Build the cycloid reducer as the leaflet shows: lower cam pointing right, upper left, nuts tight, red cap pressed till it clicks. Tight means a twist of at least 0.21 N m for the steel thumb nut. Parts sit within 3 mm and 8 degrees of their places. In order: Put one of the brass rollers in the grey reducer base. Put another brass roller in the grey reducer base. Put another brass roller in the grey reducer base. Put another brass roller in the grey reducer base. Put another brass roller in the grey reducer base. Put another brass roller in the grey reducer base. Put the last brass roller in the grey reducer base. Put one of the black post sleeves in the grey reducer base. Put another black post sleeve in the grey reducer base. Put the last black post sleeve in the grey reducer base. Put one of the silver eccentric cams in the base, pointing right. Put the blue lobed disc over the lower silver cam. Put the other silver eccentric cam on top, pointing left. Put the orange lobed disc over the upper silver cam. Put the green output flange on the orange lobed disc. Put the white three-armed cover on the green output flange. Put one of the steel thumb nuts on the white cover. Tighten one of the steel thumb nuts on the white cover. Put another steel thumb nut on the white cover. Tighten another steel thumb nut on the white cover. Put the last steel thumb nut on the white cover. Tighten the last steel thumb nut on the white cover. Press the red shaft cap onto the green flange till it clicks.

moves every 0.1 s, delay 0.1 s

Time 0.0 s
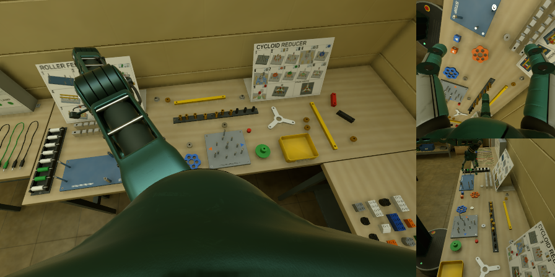C561 R414648348500600500492500600148t500416653i573542653m427542653e450570315

hold
Rt500506500i495497500m505497500
Rt500512500i490494500m510494500
Rt500511500i490494500m510494500
Rt500508500i491495500m509495500
Rt500506500i491495500m509495500
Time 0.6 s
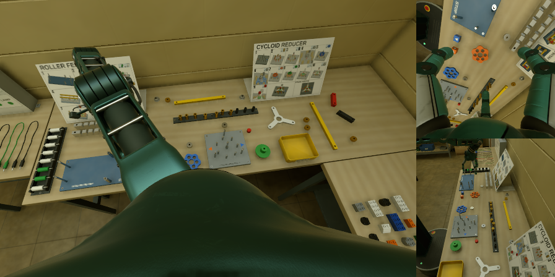C561 R414648348500600500492500600127t500428653i562536653m438536653e450570315

Rt500505500i491495500m509495500
Rt500506500i491495500m509495500
Rt500507500i491495500m509495500
R500500501t500508500i490494500m510494500
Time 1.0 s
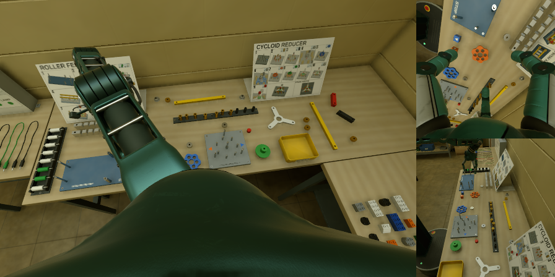C561 R414648348500600500492500600106t500435653i551530653m449530653e450570315

R498502503501499502500t500508500i490494500m510494500
R497505505502496503500t500508500i490494500m510494500
R495506508504493505500t500508500i490494500m510494500
R494509510505491507500t500508500i489494500m511494500
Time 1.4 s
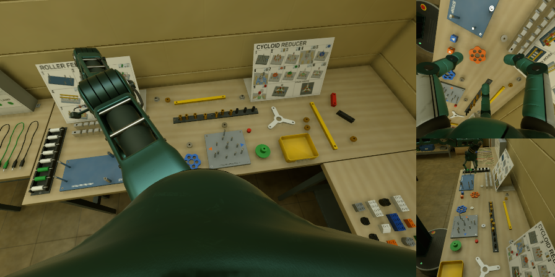C561 R413649349497600502488498599080t500446653i539523653m461523653e450572315

R492510513507489508500t500510500i489494500m511494500
R491512515508486510500t500512500i489493500m511493500
R489512517509483511500t500512500i489493500m511493500
R489512517510481511500t500513499i494497499m505497499
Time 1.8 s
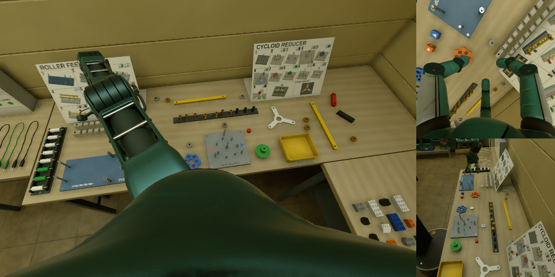C561 R409653355483598510471485595051t500459653i526515653m474515653e451576314

R489512517512478511500t500513499i495497499m505497499
R490512516513475511500t500510500i499499500m501499500
R491513513513473510500t500505498i489494496m511494496
R492512511513471509500t500501500i499499500m501499500
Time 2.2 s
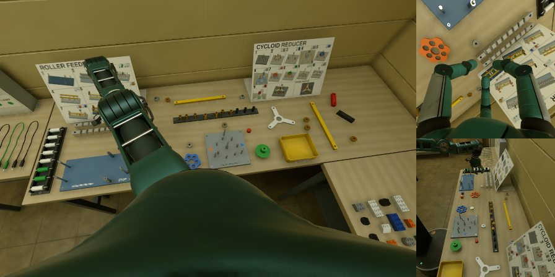C561 R404658362463591517446464576033t500474652i520512652m479512652e453585313

R494511509514469508500t500501500i499499500m501499500
R498512507515467506500t500511497i490494495m510494495
R502513504515466503500t500500501i502501501m498501501
R506513501515465501500t500500501i505503502
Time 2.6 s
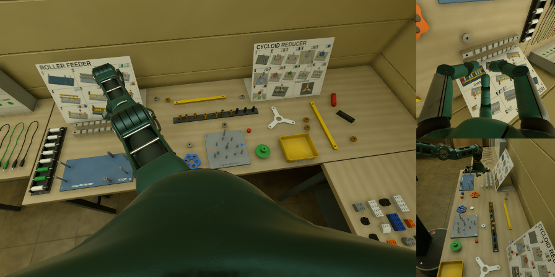C561 R402663365446583513424446536016t500480650i512507649m488507649e456595311

R511513499514464499500t500497502
R515514497514464497500
R519514497514465494500
R523514496513466492500
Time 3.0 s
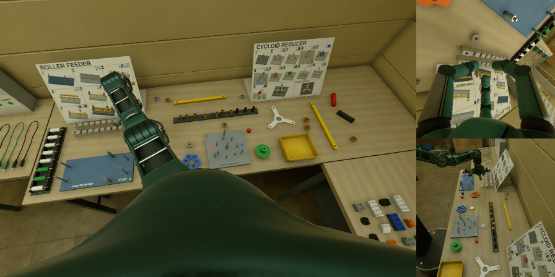C561 R407669364445583500418446481028t500477652i519511652m481511652e460605307

R526513496512468490500
R528513497512469489500
R529511498511471487500
R530509499510473486500
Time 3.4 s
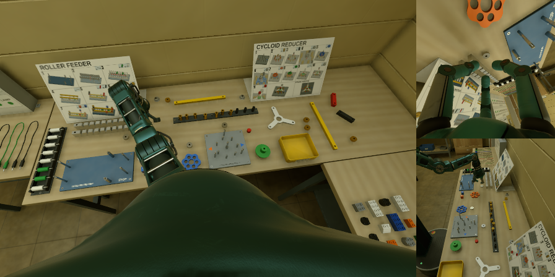C561 R419675363460591493431465437029t500477653i520511652m481511652e465615301

R530507500509476486500
R530506501507479487500
R528503501506481487500
R524502501506484488500
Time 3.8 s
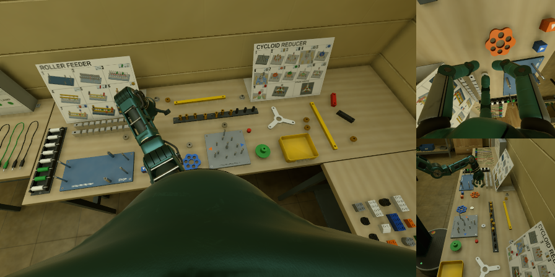C561 R432677363481598494452486413029t500477653i520511652m481511652e469622296

R520501502505487489500
R517500502504490491500
R513499501503492493500
R509500500502495495500
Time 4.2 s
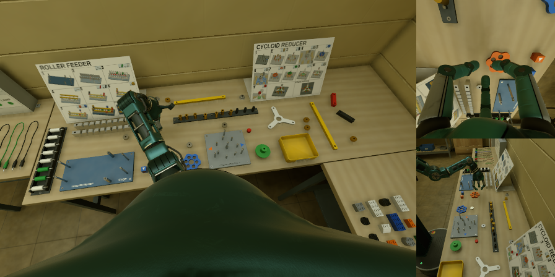C561 R441678364497600499467498405029t500477653i520511652m481511652e471626293

R505500500501497498500
hold
hold
hold
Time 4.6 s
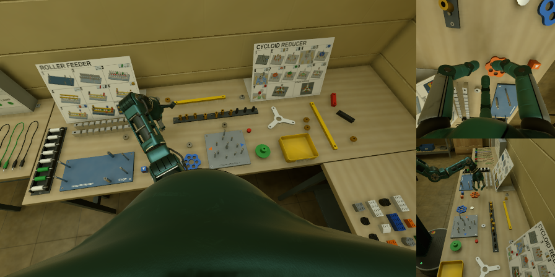C561 R443678364500600500471500404029t500477653i520511652m481511652e472627291

B503500497
B514500485
B529499468
R501502505 B541498454
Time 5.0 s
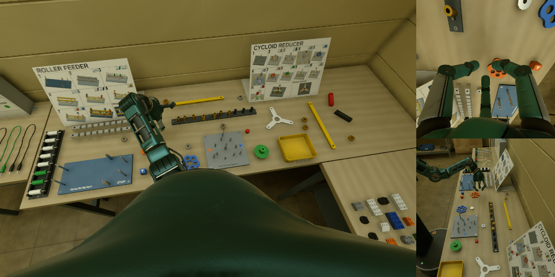C561 R443677365500600501471501404029t500477653i520511652m481511652e472627292

B542498453
B534499464
B518500482
R500495492
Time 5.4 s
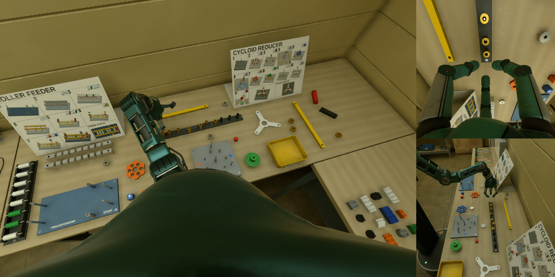C562 R443679363500600499471499404029t500477653i520511652m481511652e472627287

R499494490
hold
R499501501
hold
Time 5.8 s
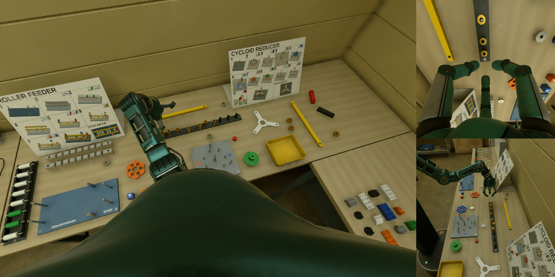C561 R443677365500600501471501404029t500477653i520511652m481511652e473627294

hold
hold
hold
hold
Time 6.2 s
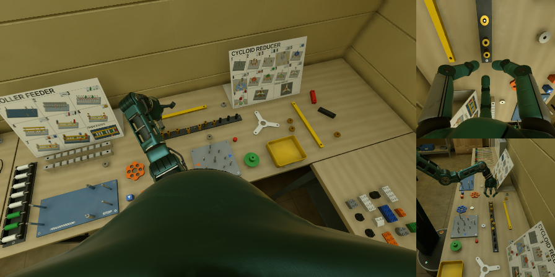C561 R443678364500600500471500404029t500477653i520511652m481511652e472627291

hold
R500503502
R500508501e500507500
R500515500e500516500
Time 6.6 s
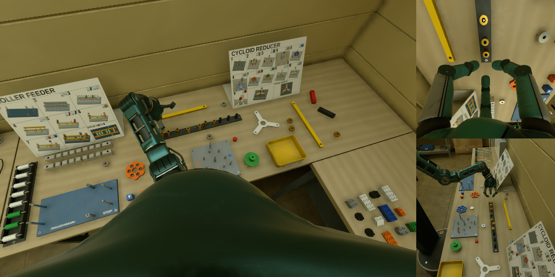C561 R443678364500600500471500404029t500477653i520511652m481511652e472627291

R500520499e500522500
R500519500e500521500
R500513500e500515500
hold
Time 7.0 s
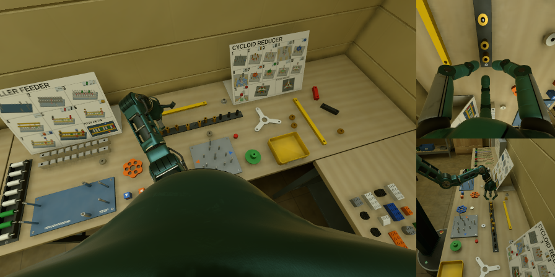C561 R443678364500600500471500404029t500477653i520511652m481511652e472626292

R500501500
hold
hold
hold
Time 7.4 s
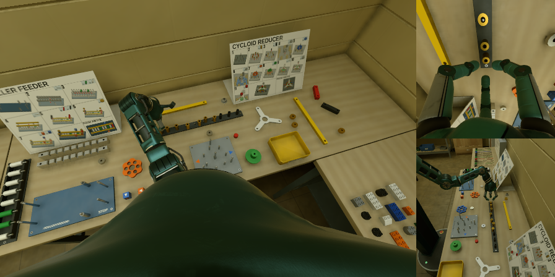C561 R443678364500600500471500404029t500477653i520511652m481511652e472627292

R502512500500496500500
R504524500500493500500t500503500i498499500m502499500
R504527500500495500500t500505500i496497500m504498500
R501521500t500505500m504497500
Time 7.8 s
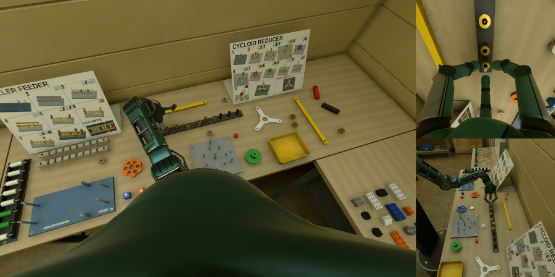C561 R444684364500600500477500403026t500479653i519511653m482511653e473628291

R500512500t500505500i495497500m504497500
Rt500505500i495497500m505497500
Rt500505500i495497500m505497500
Rt500501499i499499499m501499499
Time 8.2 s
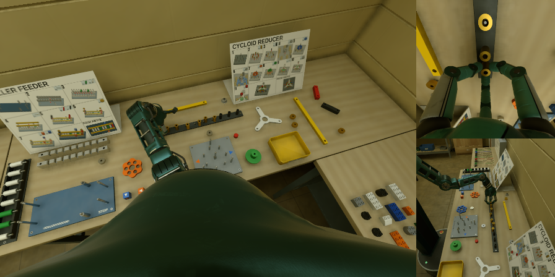C561 R444688364500600500478500403015t500485653i514508653m486508653e474628290

R500499500t500506497i492495495m508495495
R500496500t500512493i484491490m516491490
R501489500t500517491i480488487m520488487
R504479497500503500500t500516492
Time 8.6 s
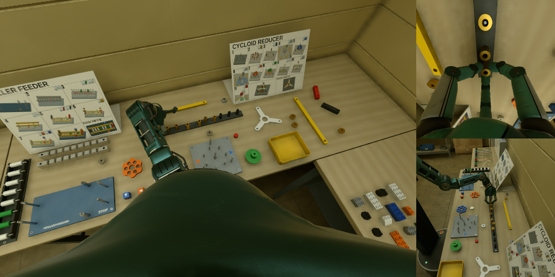C561 R444687364500600500477500403012t500486652i513507652m488507652e474628290

R510471493500507500500t500515492
R524472483500513500500
R538477473499519500500
R547485466499524499500
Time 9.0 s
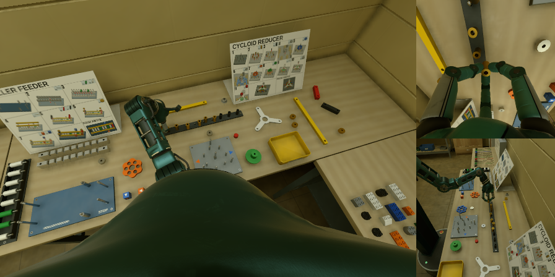C561 R451676359499600501464500407011t500487652i513507652m488507652e476631287

R550490465499527499500
R551495464499526500500
R550498464499524500500
R550500464499523499500
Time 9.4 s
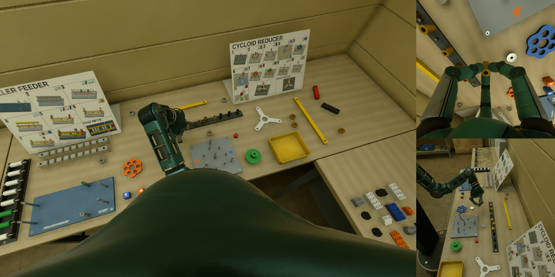C561 R472672344499600501433500426011t500487652i513507652m488507652e485639277

R551501464499523499500
R551502464499525499500
R551503464499526499500
R548504466499524499500
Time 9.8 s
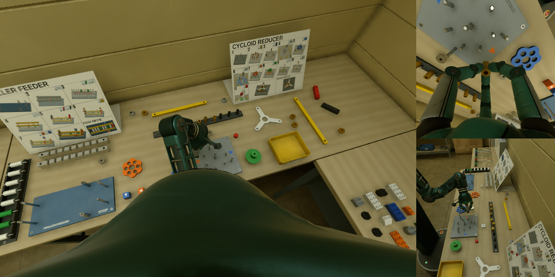C561 R493672329499600501412500453011t500487652i513507652m488507652e494643265

R544506469499519499500
R532507477499512499500
R520508486499506499500
R510506494499503499500
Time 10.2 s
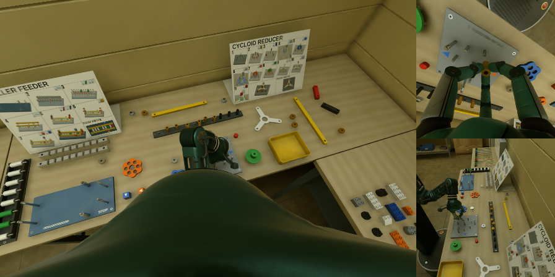C561 R508675318499600501403499475011t500487652i513507652m488507652e499645255

R505503497
hold
hold
R500500500
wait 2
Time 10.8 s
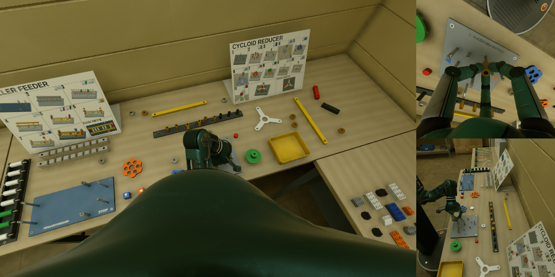C561 R510676317500600500403500477011t500487652i513507652m488507652e500646253

R500506500
R500513500
R500517499
R500518499t500511495i485491491m514492492
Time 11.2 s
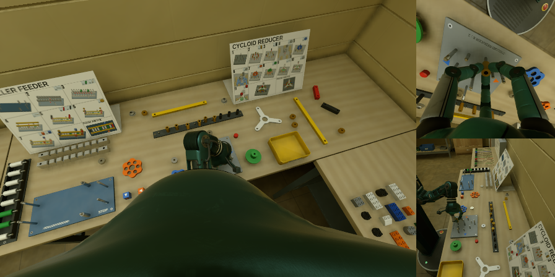C561 R510679317500600500403500477011t500487652i513507652m488507652e500646252

R500518500t500504498i495497497m505497497
R500517500t500499500i501500500m499500500
R500510500t500499500
R500503500t500499500i501501500m499501500
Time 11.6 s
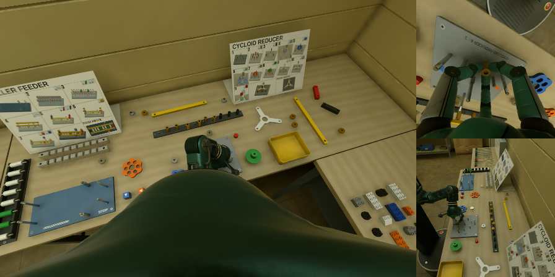C561 R510687316500600499403500477015t500485652i514508652m487508652e500646249

R500500500501500500500t500498500i502501500m498501500
Rt500495500i504502500m496502500
Rm496502500
R500495500
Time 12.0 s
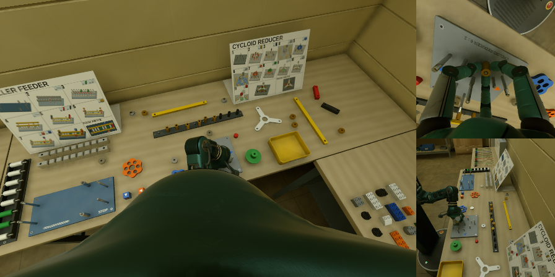C561 R510687317500600500403500477021t500481652i517510652m484509652e500646249

R500484500
R495473505500498500500t500499500
R481467516500493500500
R468469527500488500500t500498500i501501500m498501500
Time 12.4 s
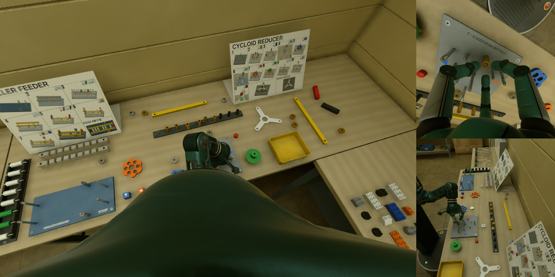C561 R509679318500600501403500475025t500479652i518511653m482510652e500646251

R459478536499483500500
R455488540499480500500
R453494541500481501500
R453496541500483501500
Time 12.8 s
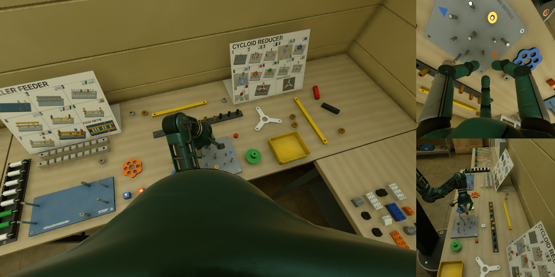C561 R491671333501600500413500451029t500477652i519511653m480511652e494643266

R452498541501484501500
R452501541501484501500
R453504541501483501500
R454506541501482501500
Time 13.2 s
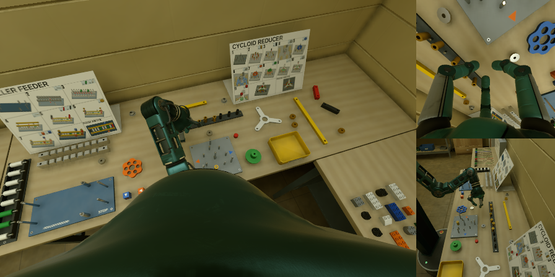C561 R471670350500600500427500432029t500477652i519511653m480511652e485637281

R456509538501484501500
R463512532501487500500
R477515521501492501500
R488514511501495501500
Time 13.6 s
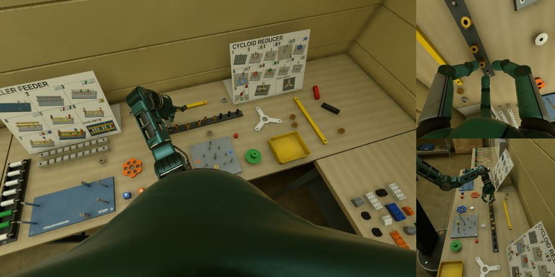C561 R454674365501600499443500418029t500477652i519511653m480511652e475628293

R496509505
R499504502
hold
hold
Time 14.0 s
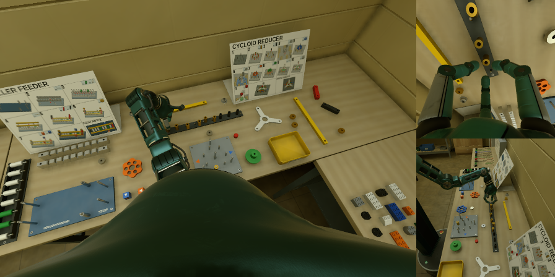C561 R452678367500600500446500416029t500477652i519511653m480511652e474625295

R500501500
hold
hold
R500512499500498500500
R500523499500496500500t500503500i497498500m502499500
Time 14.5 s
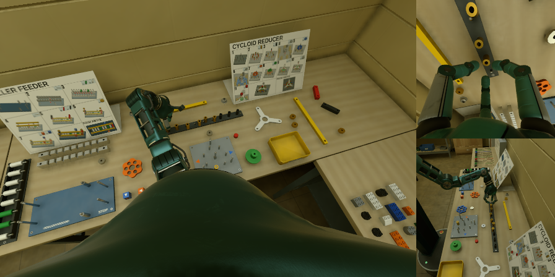C561 R452678367500600500445500416029t500477652i519511653m480511652e474626295

R500525499t500505500i495497500m504498500
R500520500t500505500
R500512500t500505500i495497500m504498500
Rt500505500i495497500m504498500
